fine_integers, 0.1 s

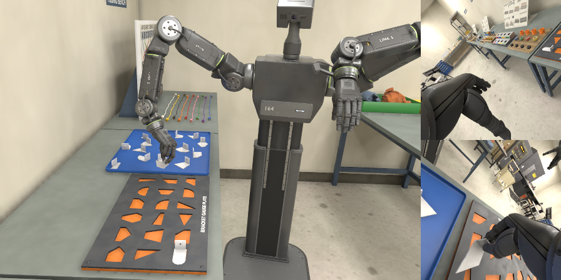R 320 -418 86, 16 -7 -98, 25 97 -3, 0, tips 13 32 104, 20 43 105, 6 43 105, -8 35 47, -19 35 42. L 459 116 324, 0 0 -100, -100 0 0, 81, tips 13 10 103, 18 -89 104, 3 -90 105, -11 -90 102, -24 -88 86. Base. Camera 1340 -87 571, -92 -15 -35, -18 98 4
31979,-41798,8645,3702,29451,-734,0,1267,3193,10429,1981,4281,10546,617,4291,10539,-826,3546,4711,-1856,3538,4247,45930,11598,32421,22242,-22174,-25,8060,1262,1034,10330,1774,-8904,10425,332,-8954,10525,-1055,-9011,10210,-2366,-8788,8574,0,0,0

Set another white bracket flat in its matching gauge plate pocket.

32675,-39915,8611,329,29742,-544,0,1457,4584,9922,1842,3681,10248,500,3653,10224,-836,3514,4747,-1817,3494,4273,45954,11587,32408,22236,-22172,-7,8060,1261,1034,10330,1774,-8904,10425,332,-8954,10525,-1055,-9011,10210,-2366,-8788,8574,0,-1,2
